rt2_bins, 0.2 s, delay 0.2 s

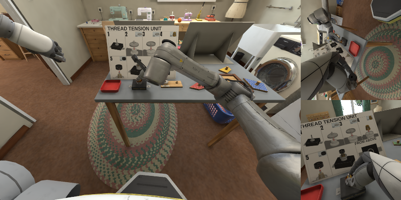R 603 107 865, 30 64 -71, 91 -42 0, 3, tips 16 38 135, 17 67 136, 7 47 81, -11 43 72. L 553 466 982, 64 31 -71, -10 94 32, 12, tips 15 -30 134, 16 -69 135, 7 -49 69, -11 -46 61. Base. Head 5 46. Camera 134 9 1180, 69 5 -72, 8 -100 0

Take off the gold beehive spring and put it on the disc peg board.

0 128 128 132 128 128 128 255 129 133 127 130 122 126 128 128 126 128 128 126 128 128 128 128 128 128 255 128 128 128 128 128 128 128 128 128 128 128 128 128 128 128 128 128
